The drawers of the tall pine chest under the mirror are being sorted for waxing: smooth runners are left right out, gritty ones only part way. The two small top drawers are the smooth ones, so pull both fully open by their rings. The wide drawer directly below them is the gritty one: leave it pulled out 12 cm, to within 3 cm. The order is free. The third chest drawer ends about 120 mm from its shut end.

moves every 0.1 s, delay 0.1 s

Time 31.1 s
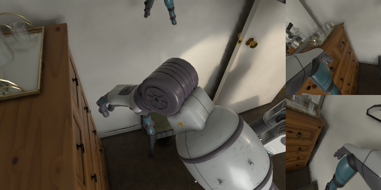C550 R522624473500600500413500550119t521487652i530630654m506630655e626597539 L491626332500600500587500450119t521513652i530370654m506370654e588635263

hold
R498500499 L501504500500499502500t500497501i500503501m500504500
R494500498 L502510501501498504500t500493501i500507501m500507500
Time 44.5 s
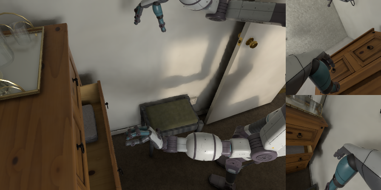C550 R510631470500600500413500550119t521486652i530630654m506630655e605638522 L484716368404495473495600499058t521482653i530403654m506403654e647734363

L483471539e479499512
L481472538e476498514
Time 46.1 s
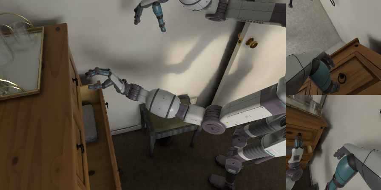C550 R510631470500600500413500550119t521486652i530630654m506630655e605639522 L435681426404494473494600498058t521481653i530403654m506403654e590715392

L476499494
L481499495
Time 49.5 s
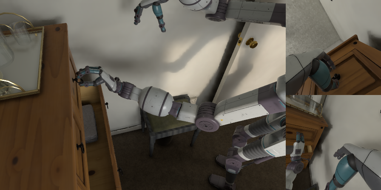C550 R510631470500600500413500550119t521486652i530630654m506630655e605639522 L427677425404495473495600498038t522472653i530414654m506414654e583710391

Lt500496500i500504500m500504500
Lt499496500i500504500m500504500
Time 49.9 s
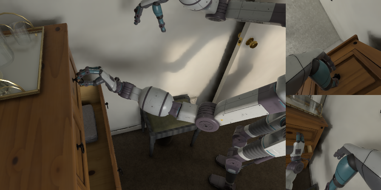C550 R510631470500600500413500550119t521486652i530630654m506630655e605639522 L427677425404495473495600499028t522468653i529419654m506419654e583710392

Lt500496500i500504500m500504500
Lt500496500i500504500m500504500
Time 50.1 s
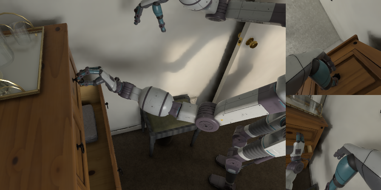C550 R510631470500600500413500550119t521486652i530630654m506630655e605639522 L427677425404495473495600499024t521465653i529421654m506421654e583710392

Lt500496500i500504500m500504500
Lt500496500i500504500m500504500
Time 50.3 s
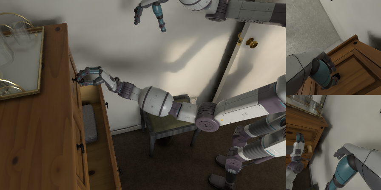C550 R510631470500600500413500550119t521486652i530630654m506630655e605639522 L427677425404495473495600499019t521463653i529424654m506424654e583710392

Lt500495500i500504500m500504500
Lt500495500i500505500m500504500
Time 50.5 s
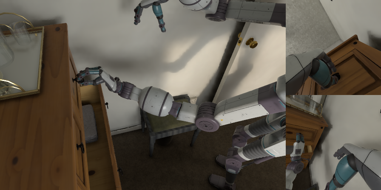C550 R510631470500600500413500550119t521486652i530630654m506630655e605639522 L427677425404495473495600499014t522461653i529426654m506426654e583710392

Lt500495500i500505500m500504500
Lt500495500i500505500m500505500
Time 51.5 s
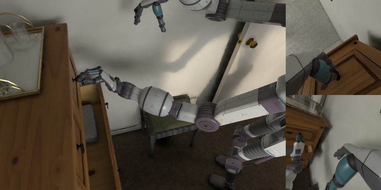C550 R510631470500600500413500550119t521486652i530630654m506630655e605639522 L427677425404495473495600498000t521449652i529436654m505433654e583710391

L504502501i501518492
L508502502
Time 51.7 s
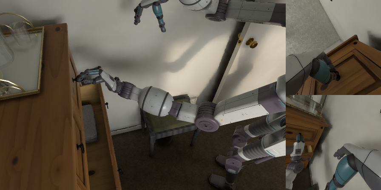C550 R510631470500600500413500550119t521486652i530630654m506630655e605639522 L427677425404495473495600498000t521447652i531437654m506434654e582710391

L512503506i494516492
L517503505i498517492
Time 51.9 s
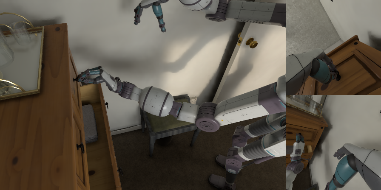C550 R510631470500600500413500550119t521486652i530630654m506630655e605639522 L428677425404495473495600498000t520447651i530437654m506433654e584711392

L524502506
L531502508
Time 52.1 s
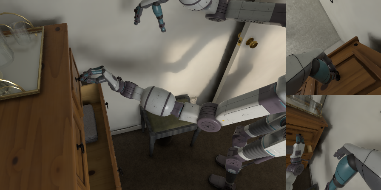C550 R510632470500600500413500550119t521486652i530630654m506630655e605639522 L431677426404495473495600498000t519446651i530437654m505433654e587713392

L537502511
L542502513t507477490e532517496
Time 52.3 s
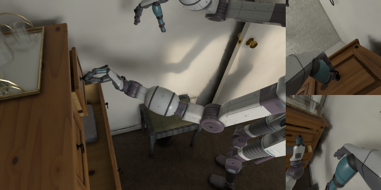C550 R510632470500600500413500550119t521486652i530630654m506630655e605639522 L437677428404495473495600498000t517446651i525437654m505433655e592716393

L546503514e531518488
L548503514e528517481
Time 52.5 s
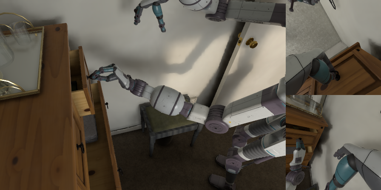C550 R510631470500600500413500550119t521486652i530630654m506630655e605639522 L446677430404495473495600498000t517446651i525437654m505433655e599719393

L549504514e524516475
L550503514e520513470
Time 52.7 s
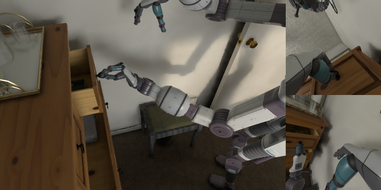C550 R510632470500600500413500550119t521486652i530630654m506630655e605639522 L456677433404495473495600498000t517446651i525437654m505432655e605723389

L551502514e516511469
L550500514e511508468
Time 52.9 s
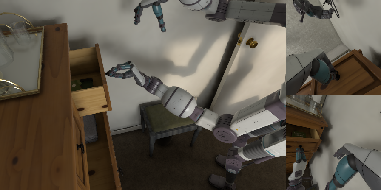C550 R510632470500600500413500550119t521486652i530630654m506630655e605639522 L466677436404495473495600498000t517446651i526437654m505432655e610726383

L549501513e506506467
L547500512e501503468
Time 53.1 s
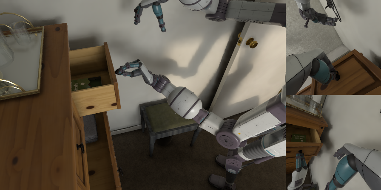C550 R510631470500600500413500550119t521486652i530630654m506630655e605639522 L477677438404495473495600498000t517446651i526437654m505432655e612728376

L544501510e499501472
L540501509e497500477
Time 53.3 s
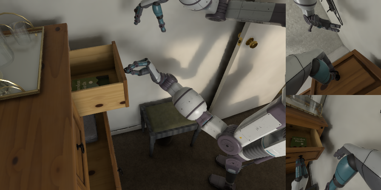C550 R510631470500600500413500550119t521486652i530630654m506630655e605639522 L487677441404495474495600498000t517446651i526437654m505432655e612728369

L535502509e496499483
L529502508e495498487
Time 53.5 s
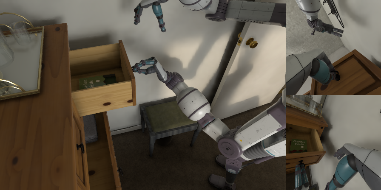C550 R510631470500600500413500550119t521486652i530630654m506630655e605638522 L495677443404495474495600498000t517446651i526437654m505433655e612728364

L522501506e495498490
L516502504
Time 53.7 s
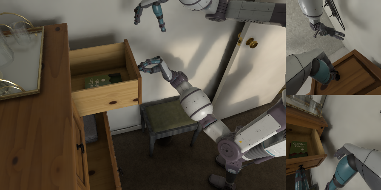C550 R510631470500600500413500550119t521486652i530630654m506630655e605638522 L501677445404495474495600498000t517446651i526437654m505433655e611728361

L512502503
L509501502
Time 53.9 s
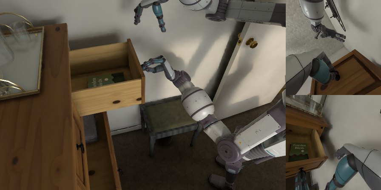C550 R510632470500600500413500550119t521486652i530630654m506630655e605639522 L504677446404495474495600498000t517446651i526437654m505432655e610728359

hold
hold
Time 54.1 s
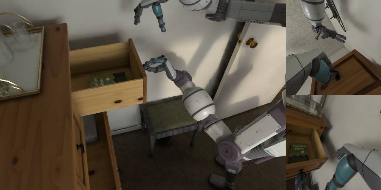C550 R510631470500600500413500550119t521486652i530630654m506630655e605639522 L506677446404495473495600498000t517446651i526437654m505432655e611728359

L502501501t505486495i502511496m501507497
L500501501t501498499i501502499m500501499
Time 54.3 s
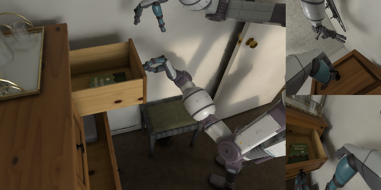C550 R510631470500600500413500550119t521486652i530630654m506630655e605639522 L506677446404495473495600498000t517446651i526437654m505432655e611728359

Lt500501500i500499500m500499500
L502501501
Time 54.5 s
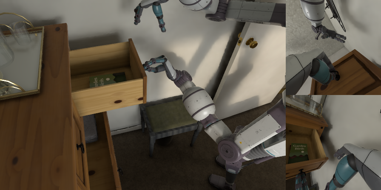C550 R510631470500600500413500550119t521486652i530630654m506630655e605639522 L506677446404495473495600498000t516447651i526436654m506431655e611728360

L504502501t501500500i499499500m500499500
L507502502t501501500
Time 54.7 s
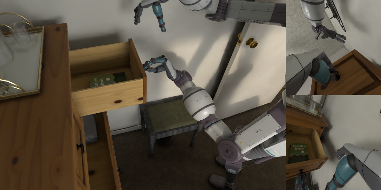C550 R510631470500600500413500550119t521486652i530630654m506630655e605639522 L506677446404495473495600498000t516448651i526435654m505430655e611728360

L511501503t501503500i499497500m500497500
L516500503t503509501i500491500m500493499
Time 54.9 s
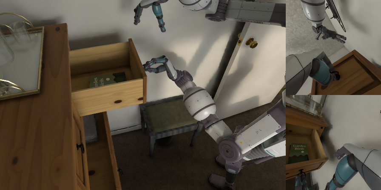C550 R510631470500600500413500550119t521486652i530630654m506630655e605639522 L507678447404495473495600498000t516451652i525433654m505429656e612729360

L520500495t504514500i502487500m500489498e510503490
L522500483t505519500i505483500m500489499
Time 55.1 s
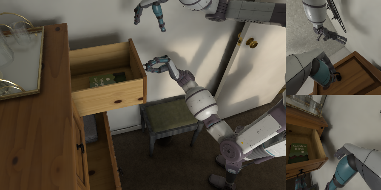C550 R510631470500600500413500550119t521486652i530630654m506630655e605638522 L511678447404495474495600499009t518456652i525428654m505425655e614729360

L522500469t503515501m500490500
L522500460t501511501i502490500m500491501e519500459
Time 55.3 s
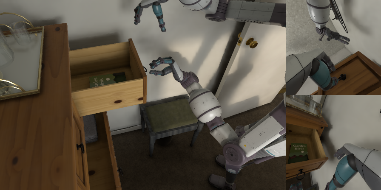C550 R510631470500600500413500550119t521486652i530630654m506630655e605639522 L516678443404495474495600498030t521467652i528417654m505417654e617730356

L520502453t500509501i501491500m500490500
L517503449t500510500i500490500m500490500
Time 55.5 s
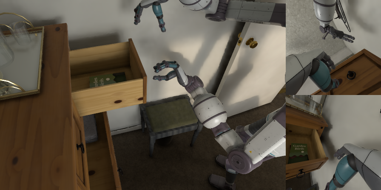C550 R510631470500600500413500550119t521486652i530630654m506630655e605639522 L521678433404495474496600499041t521473653i529412654m505412655e621730347

L514504446t500507500m500492500e517491447
L510503445i500496500
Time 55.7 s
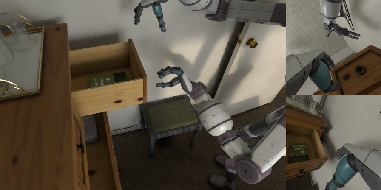C550 R510631470500600500413500550119t521486652i530630654m506630655e605638522 L524679422403495474496600499054t521479653i530405655m505405654e626729336

L504503445e511484448
L497504446
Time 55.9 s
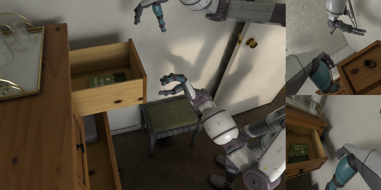C550 R510631470500600500413500550119t521486652i530630654m506630655e605639522 L526679410403495474496600498058t521481653i530403654m505402655e629726324

L491503446
L487503447e502477456
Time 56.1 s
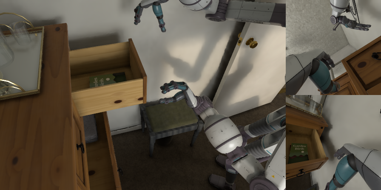C550 R510631470500600500413500550119t521486652i530630654m506630655e605639522 L525680398403495474495600498059t521482653i530403654m505402655e631722312

L481502450
L476501452
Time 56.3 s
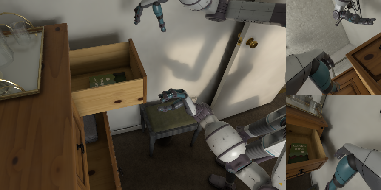C550 R510631470500600500413500550119t521486652i530630654m506630655e605639522 L522680387403495475495600498059t521482653i530403654m505402655e632717302

L471501455e492478472
L466502458
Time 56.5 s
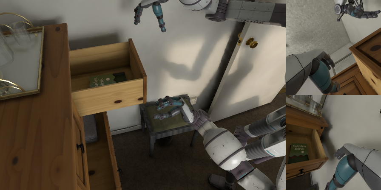C550 R510631470500600500413500550119t521486652i530630654m506630655e605639522 L517680377403495475495600498059t521482653i530403654m505402655e631712295

L463502460
L461502462e486484484
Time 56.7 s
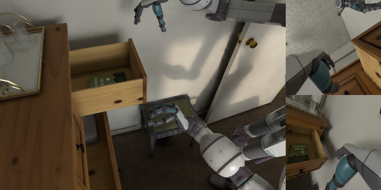C550 R510631470500600500413500550119t521486652i530630654m506630655e605638522 L510681368403495474495600498059t521482653i530403654m505402655e629707289

L457501467
L452501471e477489496
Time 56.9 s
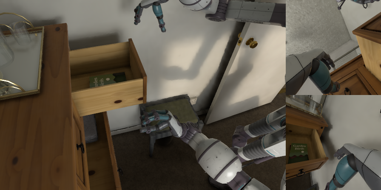C550 R510631470500600500413500550119t521486652i530630654m506630655e605639522 L501681360404495474495600498059t521482653i530403654m505402655e626703285

L451501474
L451501475
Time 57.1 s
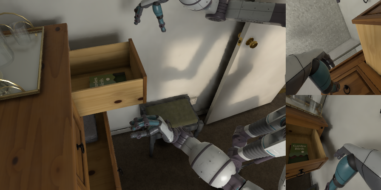C550 R510631470500600500413500550119t521486652i530630654m506630655e605639522 L491681354404494474495600498059t521482653i530403654m505402655e621700284

L450502478e473494504
L448501480
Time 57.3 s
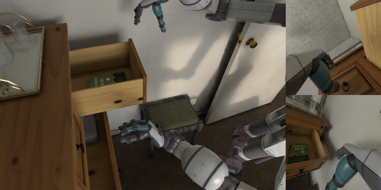C550 R510632470500600500413500550119t521486652i530630654m506630655e605639522 L480681349404494474494600498059t521482653i530403654m505402655e616699284

L448500481
L450499481
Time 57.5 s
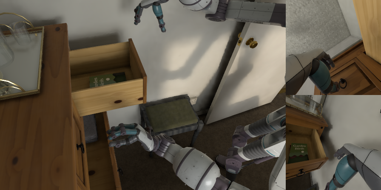C550 R510631470500600500413500550119t521486652i530630654m506630655e605639522 L469681345404494474494600498059t521482653i530403654m505402655e610698285

L458500484e475494509
L467500487
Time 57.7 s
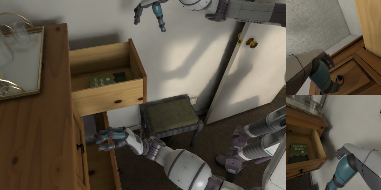C550 R510631470500600500413500550119t521486652i530630654m506630655e605639522 L459681341404494474494600498059t521482653i530403654m505402655e604697288

L474499490
L478499493
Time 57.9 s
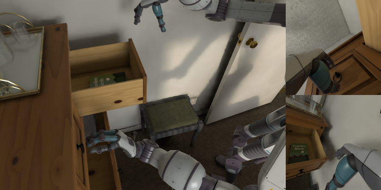C550 R510631470500600500413500550119t521486652i530630654m506630655e605639522 L453681338404494473494600498059t521482653i530403654m505402655e599696289

L483499495
L488498497
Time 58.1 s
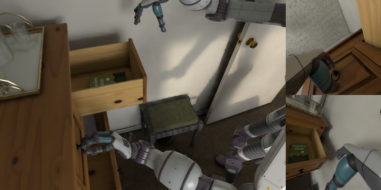C550 R510631470500600500413500550119t521486652i530630654m506630655e605639522 L448681337404494473495600498059t521482653i530403654m505402655e596695291

L494495498
L496492498
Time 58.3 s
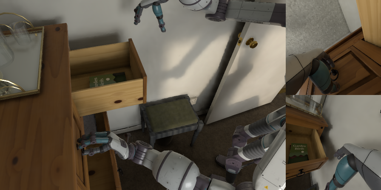C550 R510631470500600500413500550119t521486652i530630654m506630655e605639522 L446681337404495473495600498059t521482653i530403654m505402655e595695292

L496491498
L497491499t501495500
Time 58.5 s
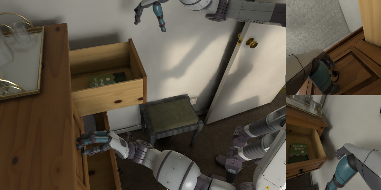C550 R510631470500600500413500550119t521486652i530630654m506630655e605639522 L446679337404496474496600499063t521486653i530403654m505402655e595695292

L498493499t501494500
L500495499t501493500
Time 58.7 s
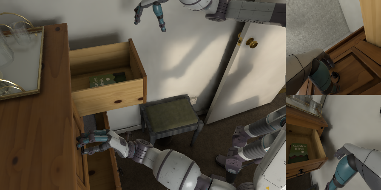C550 R510631470500600500413500550119t521486652i530630654m506630655e605639522 L446677337404496474496600499064t521486653i530403654m505402655e595694291

L503496500t501491500e499497497
L506497501t501490500
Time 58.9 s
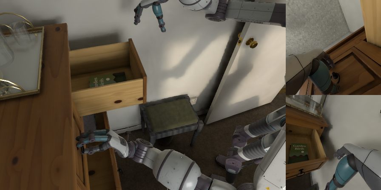C550 R510631470500600500413500550119t521486652i530630654m506630655e605639522 L446677337404496474496600499064t521487653i530403654m505402655e595694291

L509497501t501489500
L510497502t501488500
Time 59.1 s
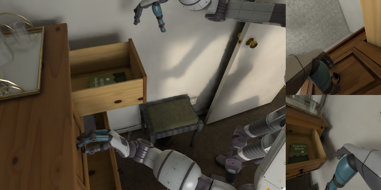C550 R510632470500600500413500550119t521486652i530630654m506630655e605639522 L448677337404496474496600499063t522486653i530403654m505402655e595694290

L507498502t500488499
L504501501t500488499
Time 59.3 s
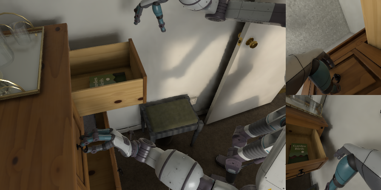C550 R510631470500600500413500550119t521486652i530630654m506630655e605639522 L450676337404495474495600499058t522481654i530403654m505402655e597694289

L502506501t499501500
L501505501t499506500
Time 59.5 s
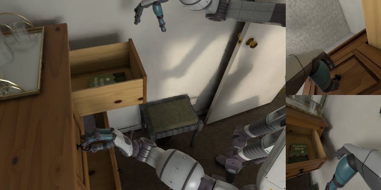C550 R510631470500600500413500550119t521486652i530630654m506630655e605639522 L451677338404495473495600499052t522475653i530403654m505402655e597694289

hold
Lt500504500
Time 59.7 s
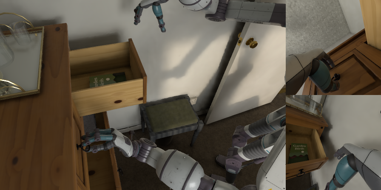C550 R510632470500600500413500550119t521486652i530630654m506630655e605639522 L451677338404495473495600499056t521479653i530403654m505402655e597694289

hold
hold
